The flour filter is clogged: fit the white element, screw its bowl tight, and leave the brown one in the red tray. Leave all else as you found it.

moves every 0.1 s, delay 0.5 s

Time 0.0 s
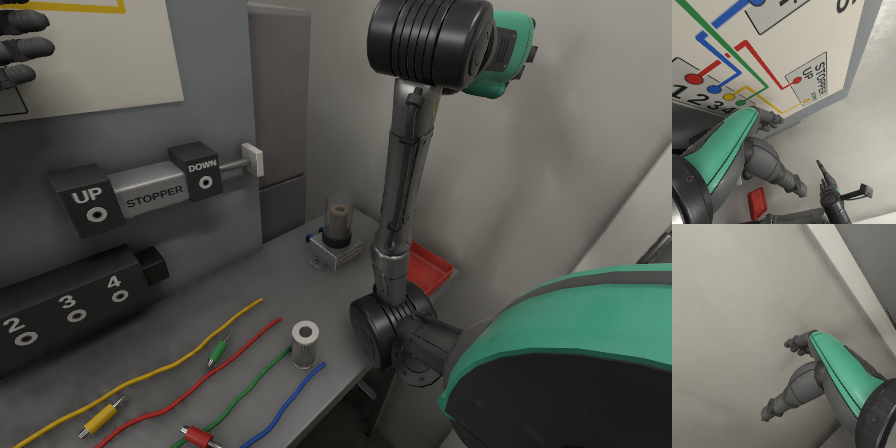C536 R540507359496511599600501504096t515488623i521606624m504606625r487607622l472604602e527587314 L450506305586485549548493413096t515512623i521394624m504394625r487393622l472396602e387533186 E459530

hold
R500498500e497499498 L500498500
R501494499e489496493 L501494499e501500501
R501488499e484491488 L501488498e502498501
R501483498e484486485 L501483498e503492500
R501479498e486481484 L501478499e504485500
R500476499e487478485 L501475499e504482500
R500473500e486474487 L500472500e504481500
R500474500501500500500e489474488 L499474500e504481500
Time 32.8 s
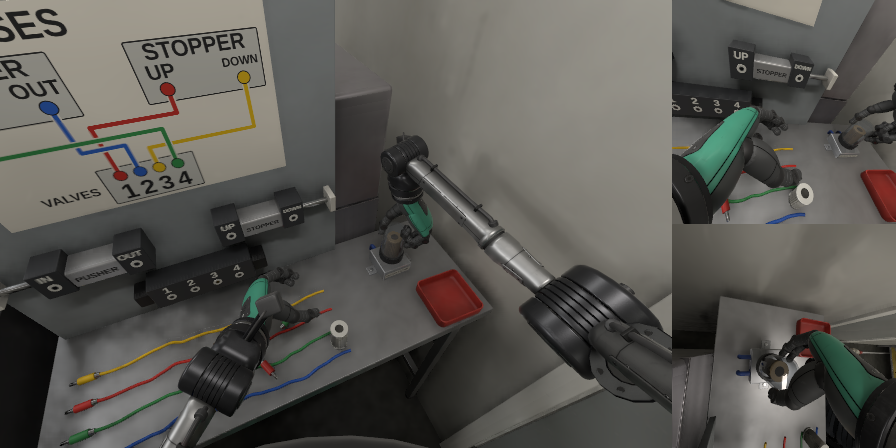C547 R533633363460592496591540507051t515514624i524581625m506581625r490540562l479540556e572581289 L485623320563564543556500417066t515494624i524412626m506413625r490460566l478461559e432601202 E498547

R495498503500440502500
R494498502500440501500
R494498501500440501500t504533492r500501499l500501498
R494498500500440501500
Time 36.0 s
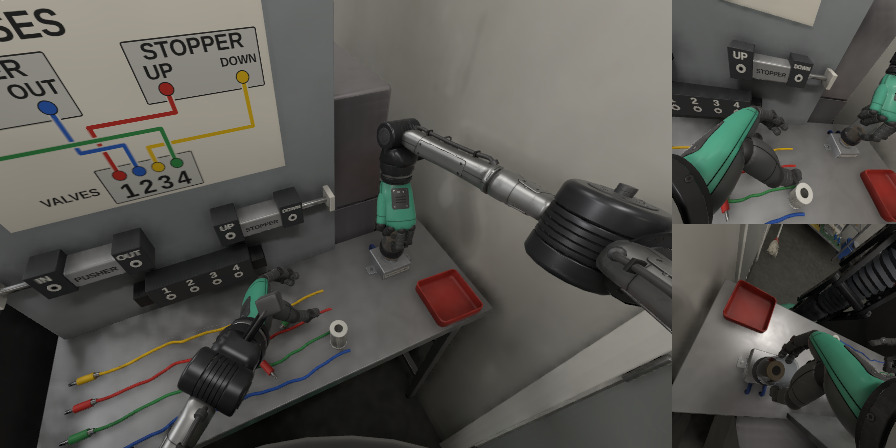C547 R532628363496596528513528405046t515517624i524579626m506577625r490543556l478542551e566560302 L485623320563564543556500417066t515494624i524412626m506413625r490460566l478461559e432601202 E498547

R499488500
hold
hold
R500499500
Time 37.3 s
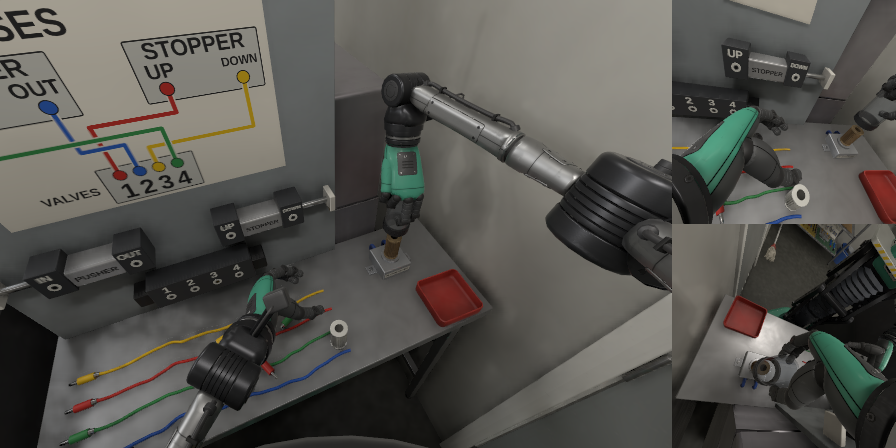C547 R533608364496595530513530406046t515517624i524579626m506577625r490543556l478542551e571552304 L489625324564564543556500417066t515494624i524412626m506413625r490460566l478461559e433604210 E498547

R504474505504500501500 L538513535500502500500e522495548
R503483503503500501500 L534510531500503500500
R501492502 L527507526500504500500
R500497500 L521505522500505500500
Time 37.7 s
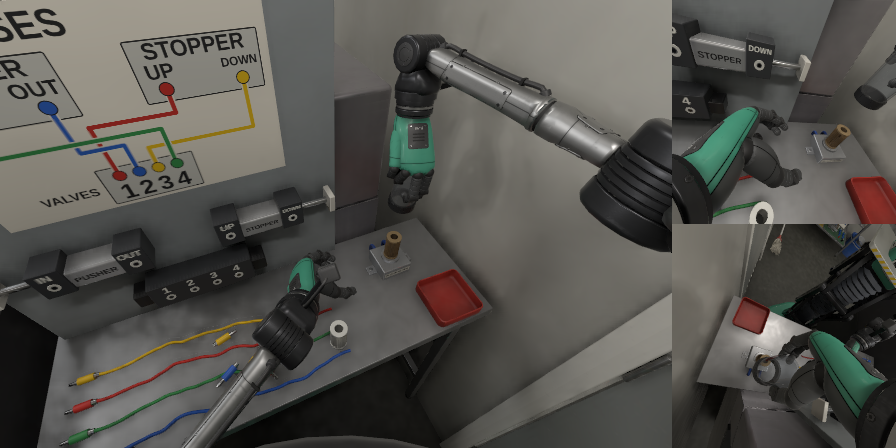C547 R535593368495592539512539409046t515517624i524579626m506577625r490543556l478542551e576542304 L507631339565564541554500416066t515494624i524412626m506413625r490460566l478461559e434607236 E498547

L517504519500505500500
L515503517500505500500
L512502513499504500500
L508501508
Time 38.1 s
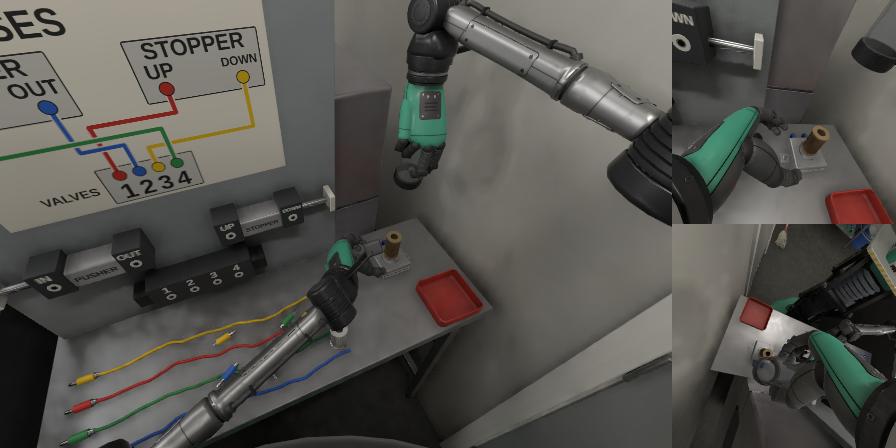C547 R536584370493590543512544411046t515517624i524579626m506577625r490543556l478542551e578539303 L521635352566564540551500414066t515494624i524412626m506413625r490460566l478461559e442605250 E498547

L504500503500501500500
L501500501
hold
hold
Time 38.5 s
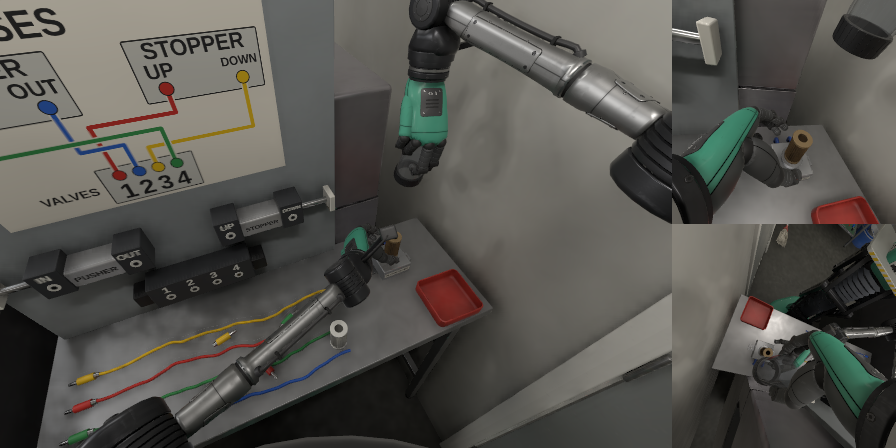C547 R536583370493590544512544411046t515517624i524579626m506577625r490543556l478542551e578539303 L530638361568564534544501410066t515494624i524412626m506413625r490460566l478461559e449601261 E498547

L502497501t500497500i500502500m500503500
Rt502529493i498481496m501485496 L505494502t500491500i500508500m500508500
L505495501t500488500i500511500m500512500
Lt500488500i500512500m500512500
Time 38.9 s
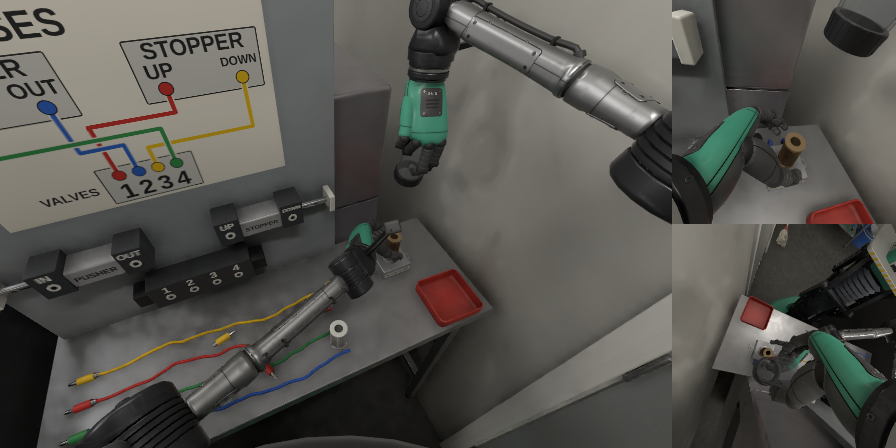C547 R536583370493590544512544411046t515517624i524579626m506577625r490543556l478542551e578539304 L531638362569565533543500410066t515494624i524412626m506413625r490460566l478461559e450601262 E498547

Lt500490500i500512500m500512500
Lt500491500i500512500m500512500
Lt500491500i500511500m500511500
L500499500500499500500t500491500i500506500m500505500
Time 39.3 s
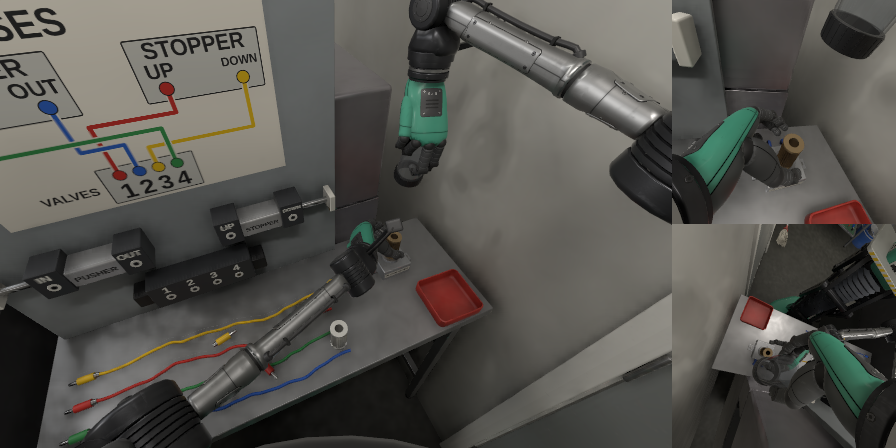C547 R536583370493590544512544411046t515517624i524579626m506577625r490543556l478542551e578539303 L533636363569564533543500410057t515489624i524417626m506417625r490460566l478461559e451600263 E498547

L500496500t500495499i499503499m500502499
L501493499t502482495i498508497m500507496r500500497l501499498
L502487498500501500500t503471489i498514494m500514493e494498504
L504484496500503500500t503469488i498516494m500515493l501499497
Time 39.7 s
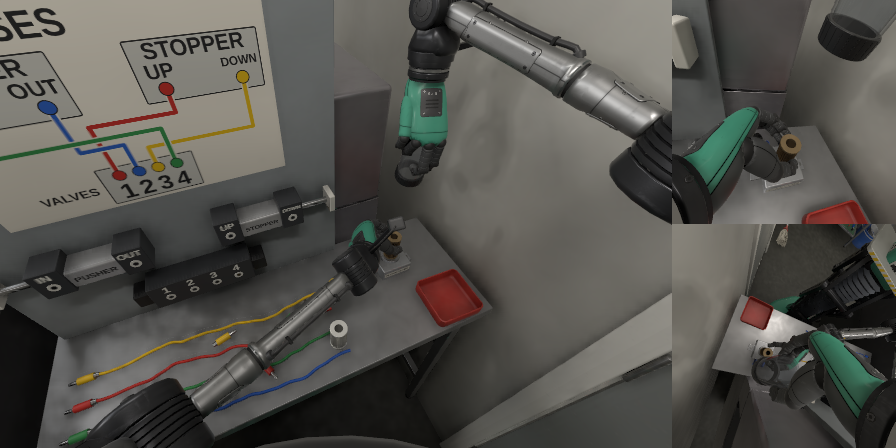C547 R536583370493590544512544411046t515517624i524578626m507577625r490543556l478542551e578539304 L533636363569565533543500410030t515477624i524431626m506432626r490460566l478461559e452600263 E498547

L512484490500507499500t504468488i498519494m499517493r500500497
L521489483500512499500l501500498
L531497475500517500500r500500497l500500498
L539505470500521500500r500500497l500500498
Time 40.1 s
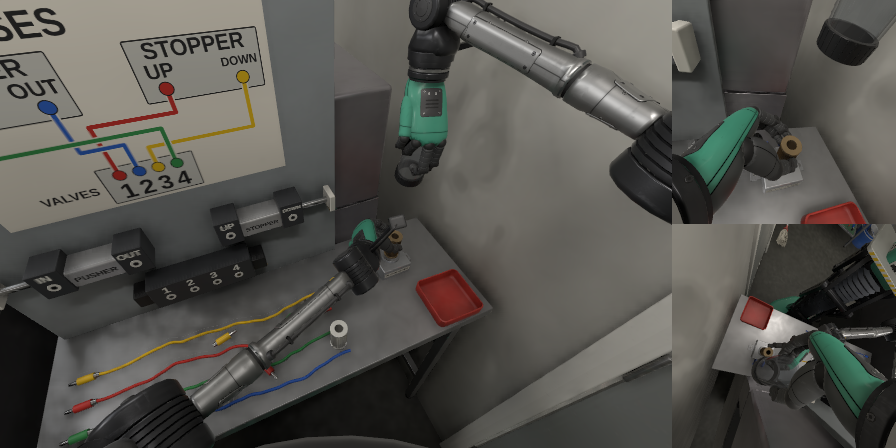C547 R536583370493590544512544411046t515517624i524578626m507577625r490543556l478542551e578539304 L533634363569565534544500410027t515475625i523433626m506433625r490460565l479461558e451600263 E498547

L541510469500523500500
L538511471500522500500i497517495m500516494r500499497l500499498e500489518
L528509477499517500500
L518507485499511500500
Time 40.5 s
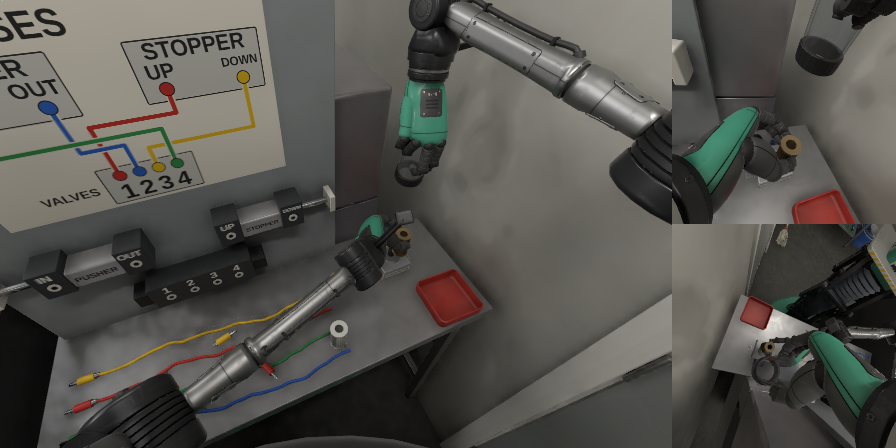C547 R536583370493590544512544411046t515517624i524578626m507577625r490543556l478542551e578539303 L539629357573564525532500405026t515475624i524434625m506434625r490460562l479460556e449599265 E498547

L509503493500506500500r500499498l500499498
hold
Rt504529493 Lt504470489m499515494
hold
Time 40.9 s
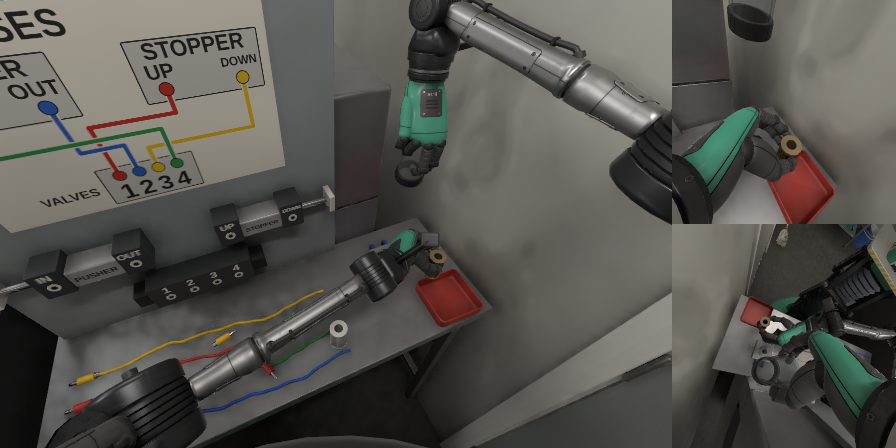C547 R536583370493590544512544411046t515517624i524578626m507577625r490543556l478542551e578539304 L556633344576564502501501400026t515475624i524434626m506434625r490459559l478460553e449596270 E498547

L500500499i498516495r500498499
L501504498
L502509497500500501500t503471490m499514494
L502516496500500502500
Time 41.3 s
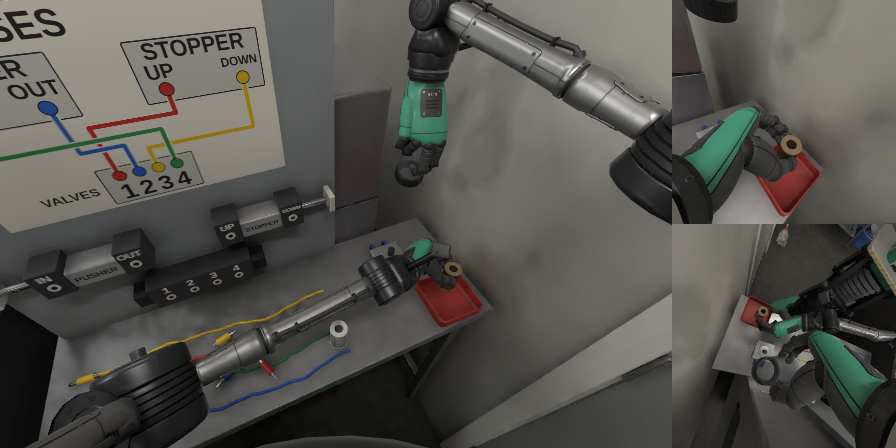C547 R536583370493590544512544411046t515517624i524578626m507577625r490543556l478542551e578539304 L559635341576565496494500400026t515475624i523434626m507435625r490458556l478458551e450595272 E498547

L503520495500500503500e506500499
L502521496e505497503
L501516498500500501500e503496505
L500510499500500501500e501497505
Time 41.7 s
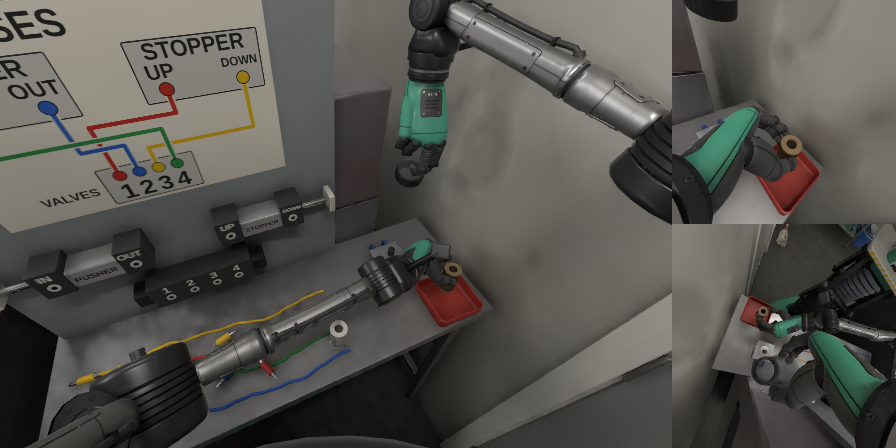C547 R536583370493590544512544411046t516517624i524578626m507576625r490543556l478542551e578539303 L560636340576565496494500400026t516475624i523433626m506435625r490457556l478458551e451595271 E498547

L500506499e500498504
Lt502470490e500499502
hold
hold
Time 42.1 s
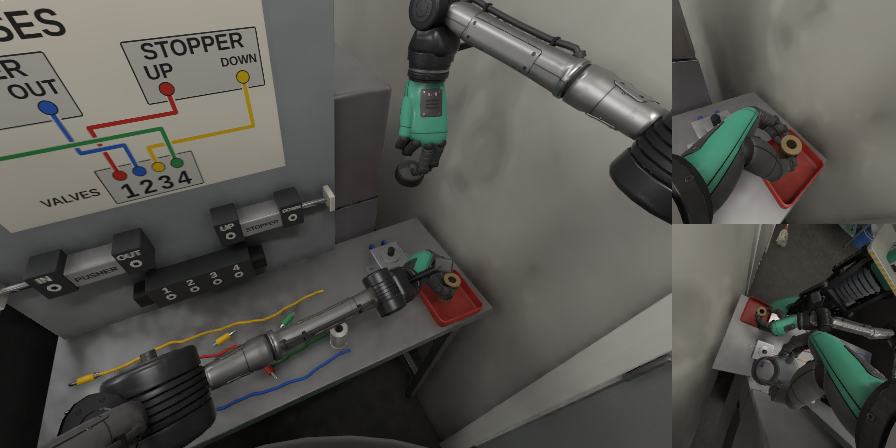C547 R536583370493590544512544411046t516517624i524578626m507576625r490543556l478542551e578539304 L561644339574567495494500400026t516475624i523433626m505435625r490457556l478458551e453594272 E498547

hold
Lt501477493i499513496m500511496
Lt500492498i500504499m500504499e499498503
Lt500501500i500499500m500499500
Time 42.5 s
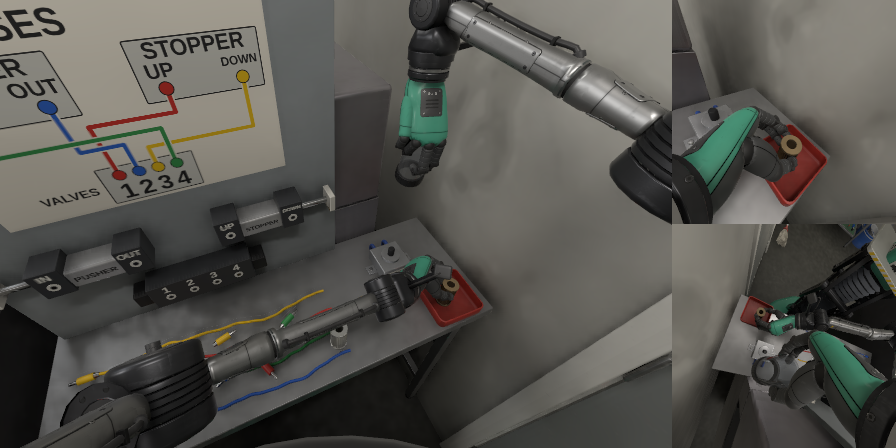C547 R536583370493590544512544411046t516517624i524578626m507576625r490543556l478542551e578539304 L561646338574567495494500400026t516475624i523433626m505435625r490457556l478458551e453594273 E498547

L500499500t500501500i499498500m500499500e498497504
L499495500t500501500i499498500m500498500e496497504
L497489500t500501500i500498500m500498500e492497504
L494481499t500504500i500495500m500494500r500501501l500501501e486497505
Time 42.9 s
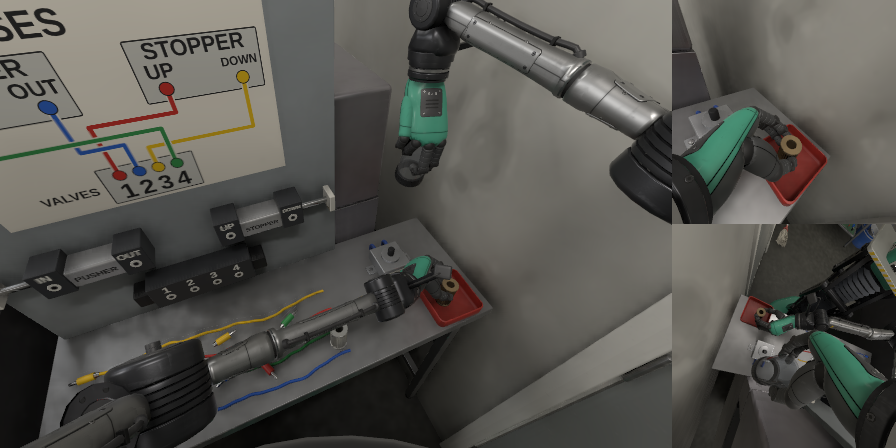C547 R536583370493590544512544411046t516517624i524578626m507576625r490543556l478542551e578539304 L561646338574568495494500400027t515476624i524433626m505435625r490457556l478458551e453594273 E498547

L489476499t500509500i500490500m500489500r500501502e479497506
L479475495500499499500t500513500i500486500m500485500r500502506l501502505e469499502
L468477490500498498500t500513500i500486500m501485500r500501504l501501504
L457482485500497498500r500502507l500500505
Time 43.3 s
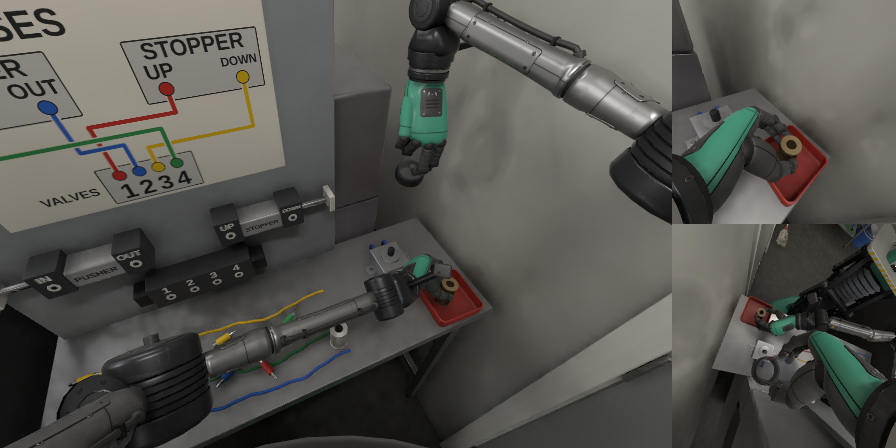C547 R536583370493590544512544411046t516517624i524578626m507576625r490543556l478542551e578539303 L560644338574568495494500400032t515478624i523431626m505432626r490457556l478458551e451593275 E498547

L450489481500496498500l501500504
L446494479500495498500t500501500r500501505l501501504
L445498478500493497500r500500502
L445501477500491498500
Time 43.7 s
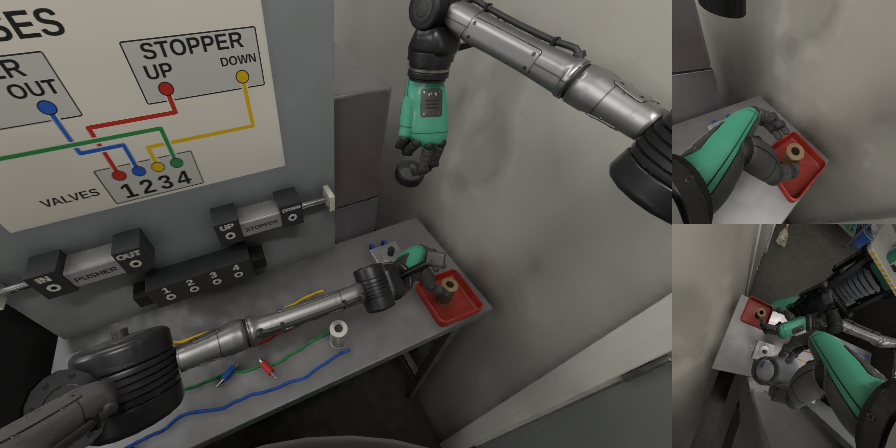C547 R536583370493590544512544411046t516517624i524578626m507576625r490543556l478542551e578539303 L551634336574567497496500400058t515490625i523417626m506417626r490459560l478460555e438592275 E498547

L446504476500490499500
L449506477500490499500
L454507479500490499500e471493460
L462508482500491500500
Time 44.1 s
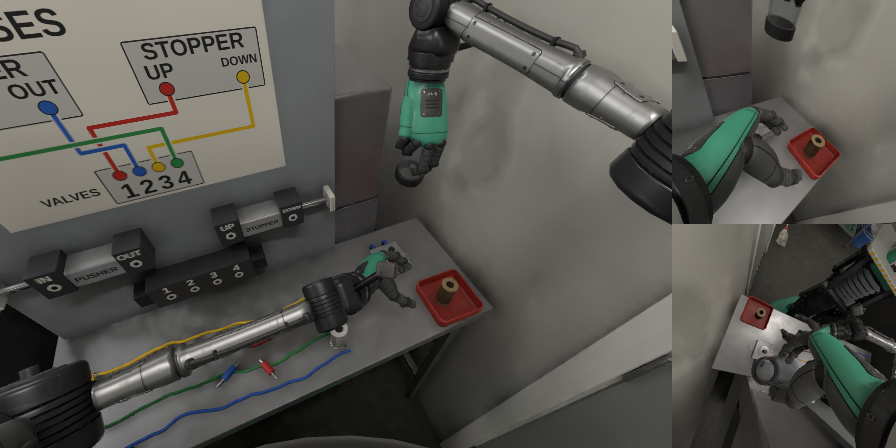C547 R536583370493590544512544411046t516517624i524578626m507576625r490543556l478542551e578539304 L530631328576565503504500400066t515494625i523413626m506412626r490460566l479461559e418595262 E498547

L470509485500492500500
L475510487500493500500
Rt502529493 L479509489500494500500
L484507492500495500500
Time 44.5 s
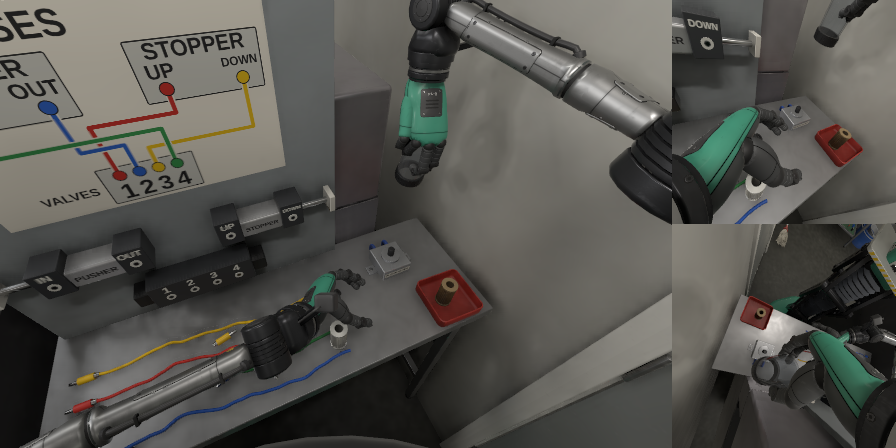C547 R536583370493590544512544411046t516517624i524578626m507576625r490543556l478542551e578539304 L508633320576564514519500402066t515494625i523413626m506412626r490460566l479461560e404594244 E498547

L490504495500497500500
L495502497
hold
hold
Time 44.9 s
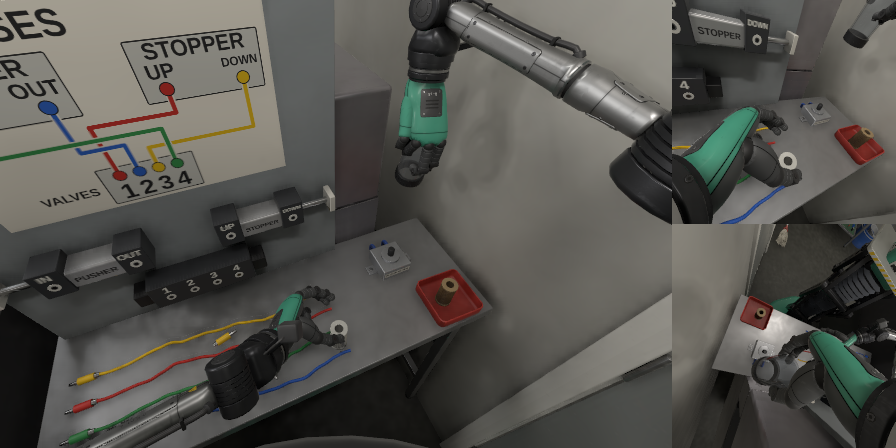C547 R536583370493590544512544411046t516517624i524578626m507576625r490543556l478542551e578539304 L496636314574564522529500404066t515494625i523413626m506412626r490460566l479461560e399592233 E498547

hold
L502504500t500496500i501502500m500505500
L505509500
L508515499t500496500m500505500e510508500
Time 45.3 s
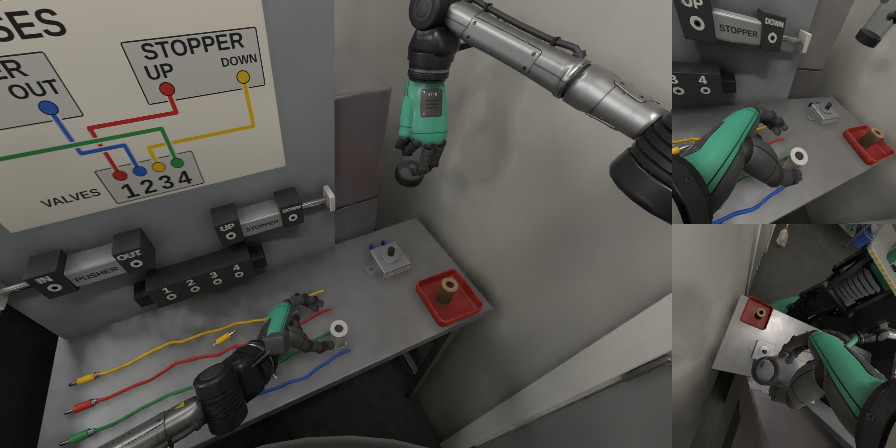C547 R536583370493590544512544411046t516517624i524578626m507576625r490543556l478542551e578539304 L494637313573564524531500405066t515494625i523413626m506412626r490460566l479461560e398591230 E498547

L510519500t500496500i500503500m500503500e514510500
L510521501e515511499
L508519501i500503500e514509498
L505513500t500501500i500499500e510506499
R500499500 L503507500t500495500i500501500m500503499l500500499e506504500
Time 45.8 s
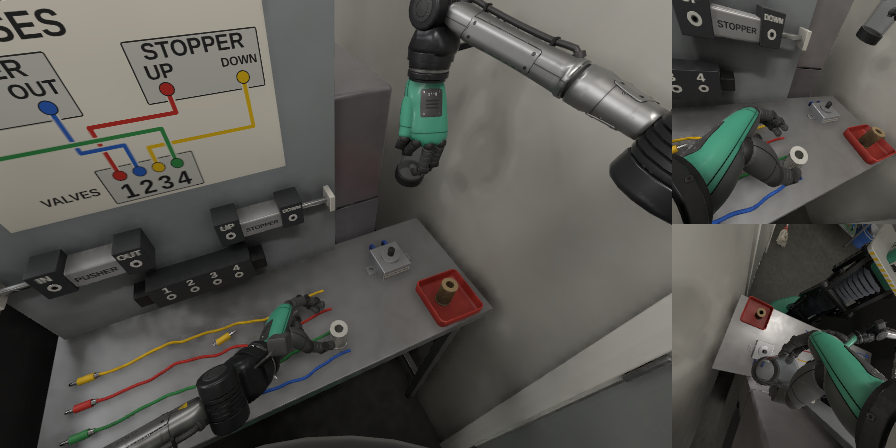C547 R536583370493590544512544411046t516517624i524578626m507576625r490543556l478542551e578539304 L495640313573564524531500405060t515491625i524414626m506417626r490460566l479461560e400593230 E498547

L501504500t500499500i500502500m500500499l500499500e503502500
Lt500496499i500502499m500502499e501501500
Lt500502499i500502499m500499500l500500501
Lt500502500
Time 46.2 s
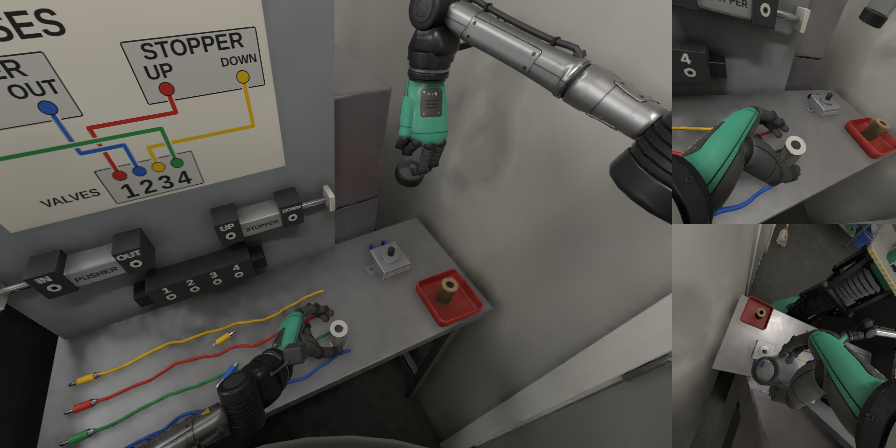C547 R536583370493590544512544411046t516517624i524578626m507576625r490543556l478542551e578539303 L499648313573564524531500405055t515488625i524417626m506419626r490460566l479461560e406597229 E498547

Lt500498500i500503500m500502500
L501500501t500495500i500505500m500505500
L502500501t500495500i500505500
Lt500496500i500505500m500504500
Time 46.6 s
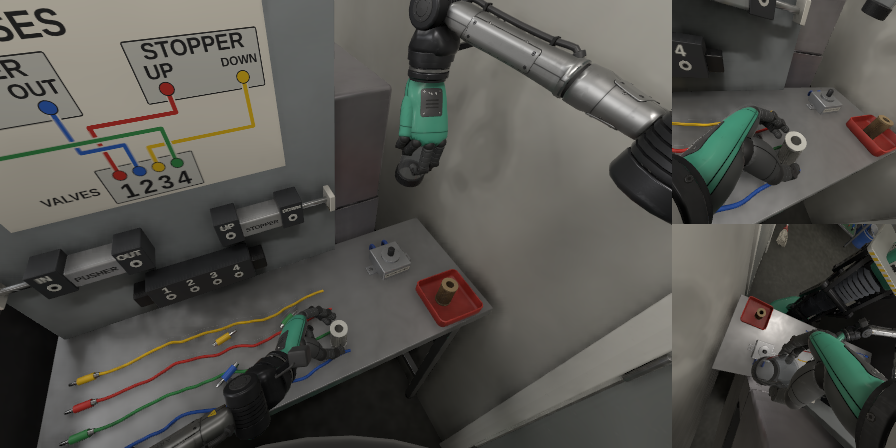C547 R537583371493590544512544411046t516517624i524578626m507576625r490543556l478542551e578539304 L499650314573564524531500405050t515485624i524419625m506420625r490460566l479460560e406597229 E498547

L501500500500499500500t500497500i500504500m500504500
Lt499497500i500504500m500504500
Lt499497500i500504500m500504500
Lt500497500i500504500m500504500
Lt500497500i500504500m500504500
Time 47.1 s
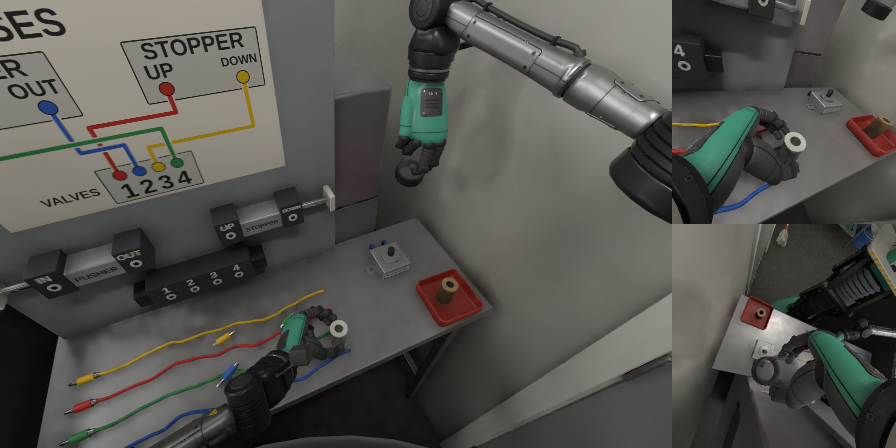C547 R537583371493590544512544411046t516517624i524578626m507576625r490543556l478542551e578539304 L500650314573564524531500405043t515482624i524424625m506424625r490460566l479461560e407598230 E498547

L500499500t500496500i500504500m500504500
Lt500496500i500504500m500504500
L500499500500499500500t500501500i500499500m500504500
Lt500499500i499500500m500499500
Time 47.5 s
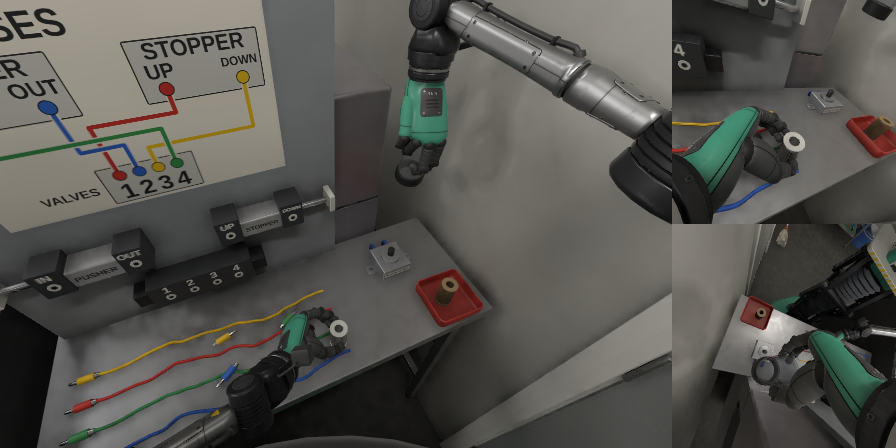C547 R537583371493590544512544411046t516517624i524578626m507576625r490543556l478542551e578539304 L500650314573564525532500405036t515479624i524428625m506428625r490460566l479461560e407598229 E498547

L500497499t501492498i499503499m500502499l500500499
L500493500t501485497i499507499m500504498r500500497l501500497
L501486502500501500500t502482496i499509498m500508497
L503480505i499510498r500500497
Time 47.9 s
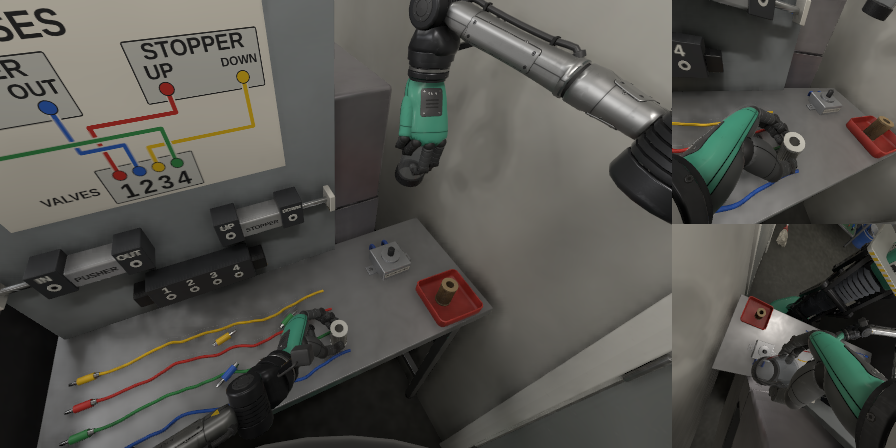C547 R537583371493590544512544411046t516517624i524578626m507576625r490543556l478542551e578539304 L500650314573564525532500405030t515477624i524432625m506433625r490460566l479461560e407598229 E498547

L505477507500501500500i499511497r500500497l501500497
L505477508t501487497i499510498m500506498e496497515
L505481507t501489498i499508498m500505499r500500497e497497514
L504487506r500500497l500500498
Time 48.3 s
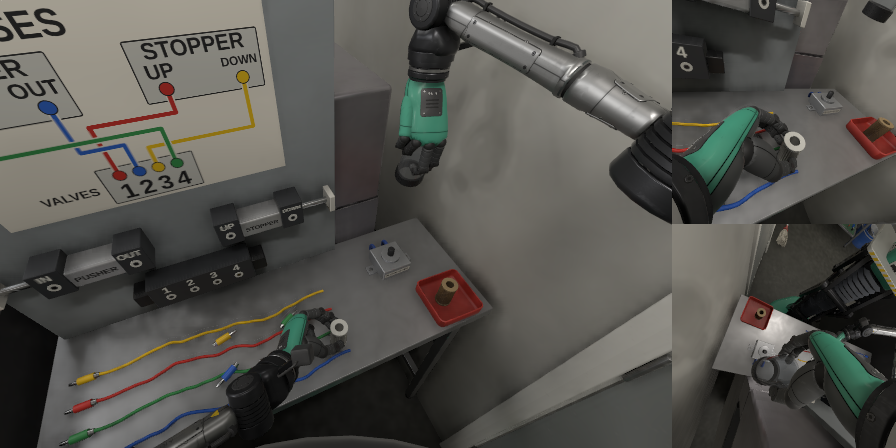C547 R537583371493590544512544411046t516517624i524578626m507576625r490543556l478542551e578539304 L500648314573564525533500406028t515475624i524431625m506434625r490460564l479461558e406597230 E498547

L502493503l500500498
Lt502488497r500499497l500500498
L500499500
hold
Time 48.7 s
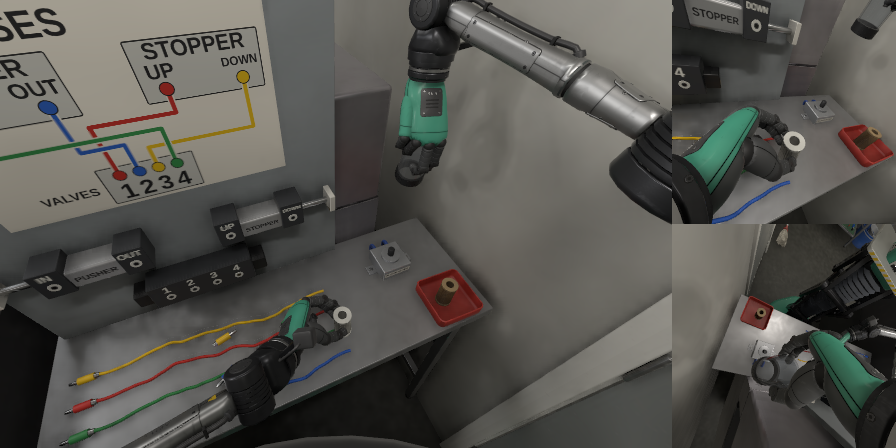C547 R537583371493590544512544411046t516517624i524578626m507576625r490543556l478542551e578539304 L502638317573564525532500405026t515475624i524432626m507435624r490460561l479461555e405596235 E498547

Lr499499499l500499499
L500500500
L503499504
L507496511500498500500r500498499l500499499
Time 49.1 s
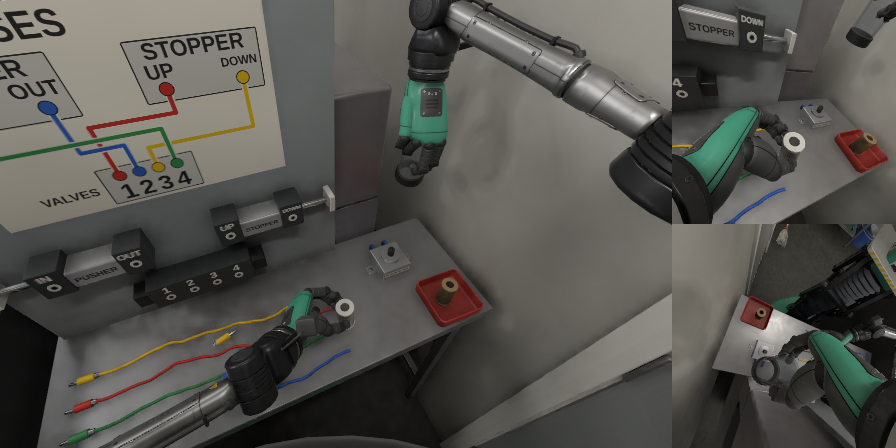C547 R537583371493590544512544411046t516517624i524578626m507576625r490543556l478542551e578539304 L503636318573564524532500405027t514475624i524432625m507435625r491460558l479461553e405596236 E498547

L514494522500496501500
L524493535499495502500
L533493543499495503500t502487497l500499500e542512536
L540495545499496503500t502485496i499508498m499505498e549508540
L541497544499496503500t502484496i499509498m499506498e550504538
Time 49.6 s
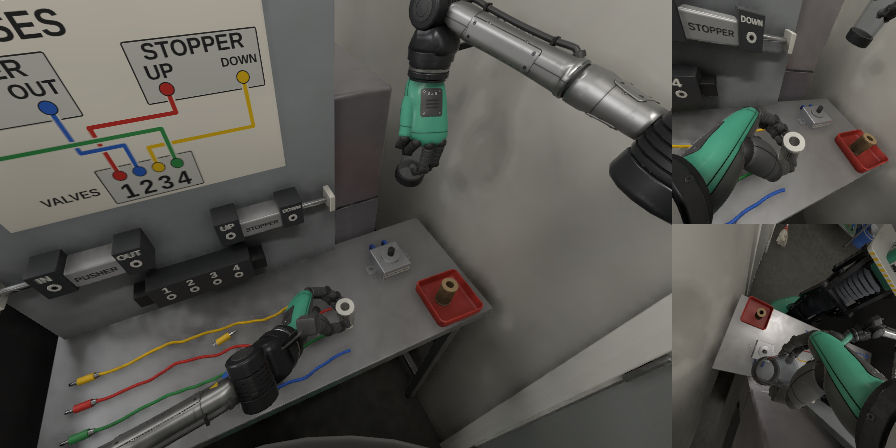C547 R537583371493590544512544411046t516517624i524578626m507576625r490543556l478542551e578539304 L504636319573564525532500405027t515475624i524432625m507435625r490459557l479460552e407597237 E498547

L538497540499497503500t503483496i499510498e548499534
L529497536499498502500e540494529
L519496533499498502500e529491525
L510497530
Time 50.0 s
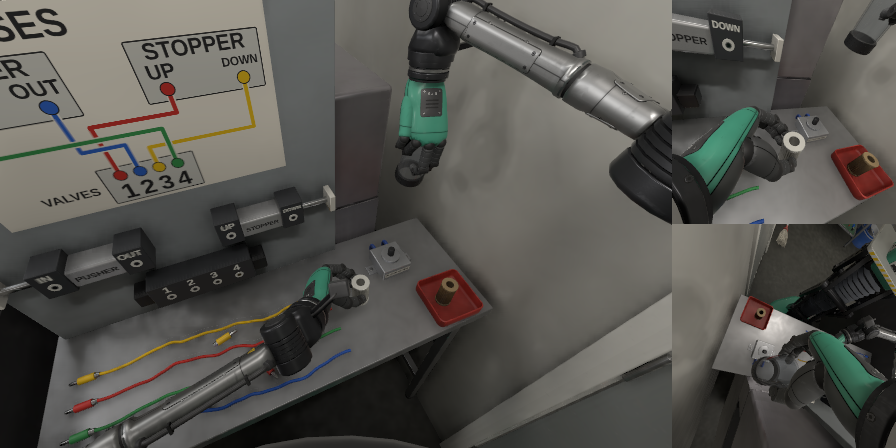C547 R537583371493590544512544411046t516517624i524578626m507576625r490543556l478542551e578539304 L514633335569566529538500408027t515475624i524432625m507435625r490457556l478459551e423602251 E498547

L506498528500499501500
L504498523
L503498516
L501498509500499500500
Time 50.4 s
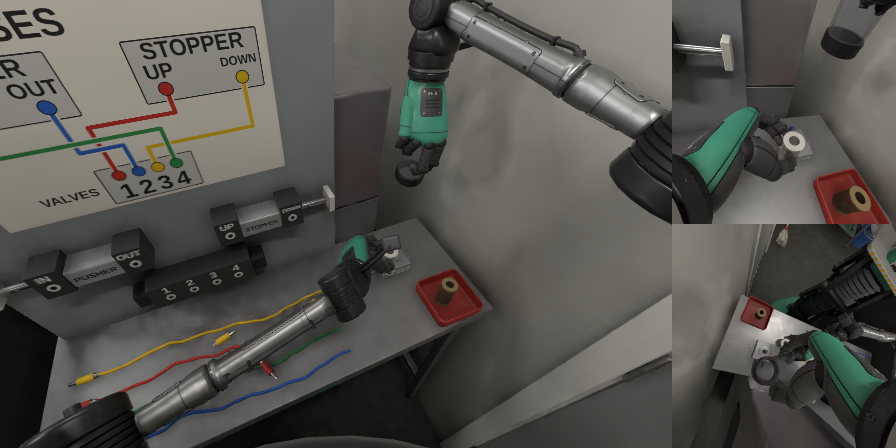C547 R536583371493590544512544411046t516517624i524578626m507576625r490543556l478542551e578539303 L529633351566569530541500409026t515474624i524432626m506435625r490457556l478458551e440600264 E498547

L500499504
hold
hold
hold
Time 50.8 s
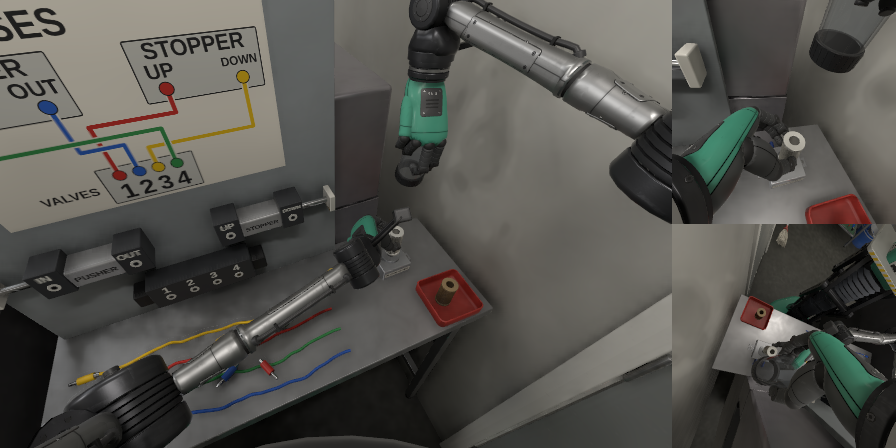C547 R537583371493590544512544411046t516517624i524578626m507576625r490543556l478542551e578539303 L532632361565570530542500409026t515474624i524432626m506435625r490457556l478458551e445597269 E498547

L499501499
L499502498
L499504497
L500505497
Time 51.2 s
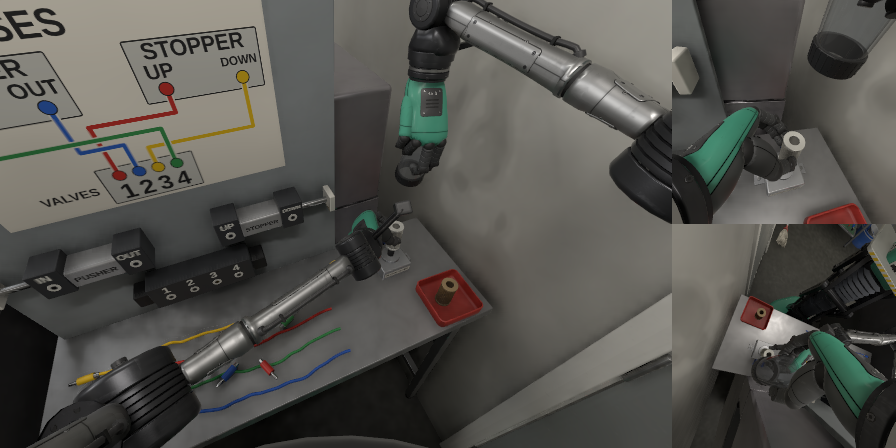C547 R537583371493590544512544411046t516517624i524578626m507576625r490543556l478542551e578539304 L532631364565570531543500410026t515474624i524432626m506435625r490457556l478458551e447596271 E498547

L499506498t501484496i498511497
L500506499
L500505499
L500503499
hold
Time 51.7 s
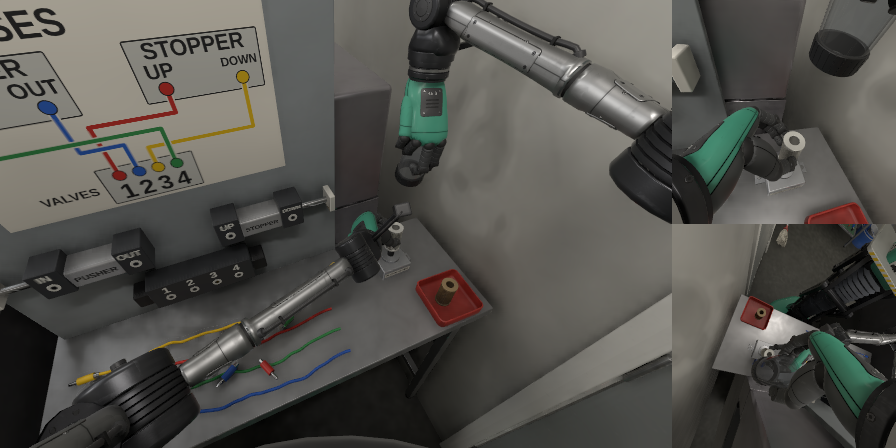C547 R537583371493590544512544411046t516517624i524578626m507576625r490543556l478542551e578539304 L532633363565570531543500410026t515474624i524432626m506435625r490457556l478458551e447597270 E498547

hold
hold
L500501500
L500502500
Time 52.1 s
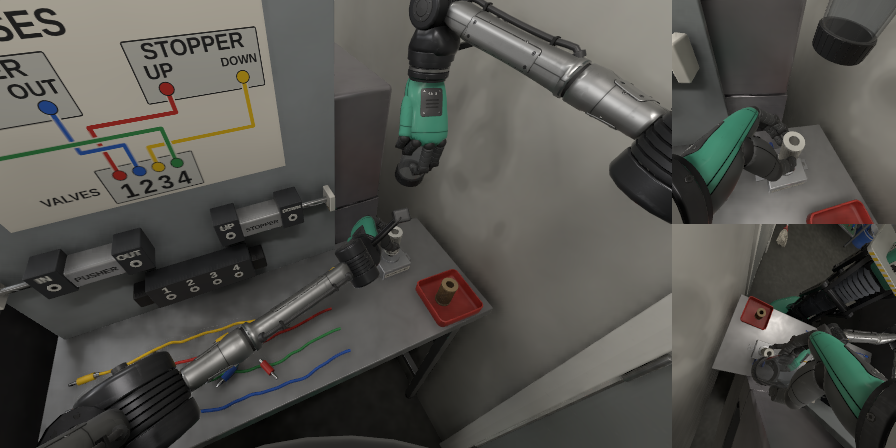C547 R537583371493590544512544411046t516517624i524578626m507576625r490543556l478542551e578539304 L532635363565570531543500410026t514474624i524432626m506435625r490457556l478458551e447597269 E498547

L500504500
L500506500
L500507500
L500506500
L499505500
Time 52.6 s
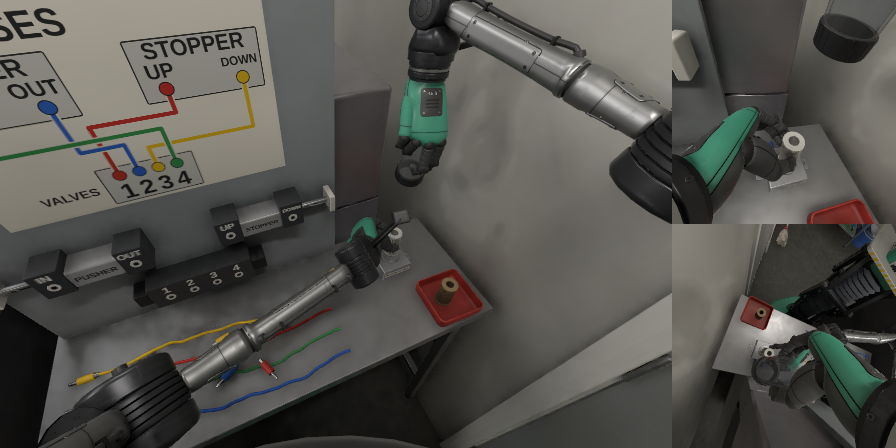C547 R537583371493590544512544411046t516517624i524578626m507576625r490543556l478542551e578539304 L532636363565570531543500410026t514474624i524432626m506435625r490457556l478458551e447597269 E498547

L499504500
L499503500500500500500
hold
L499503500500500500500
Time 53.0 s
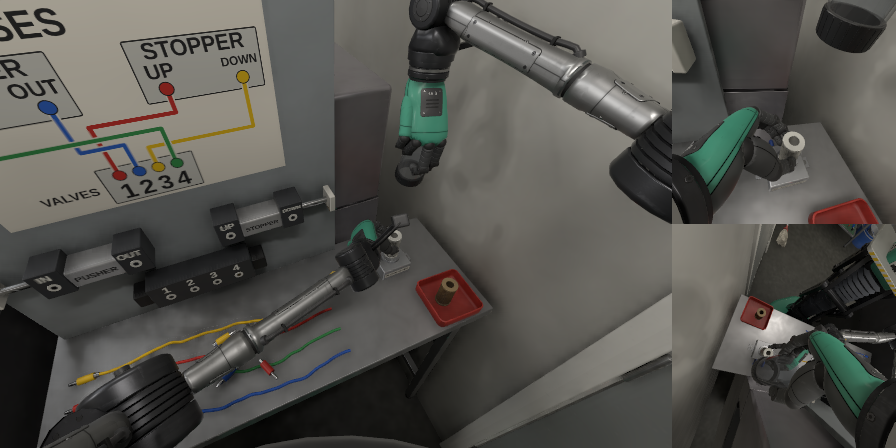C547 R537583371493590544512544411046t516517624i524578626m507576625r490543556l478542551e578539304 L532638363565570531543500410026t514474624i524432626m506435625r490457556l478458551e448597269 E498547

hold
Lt501488497i499508497m500504498
Lt500496499i500503499m500502499
L500502500t500501500i500499500m500499500
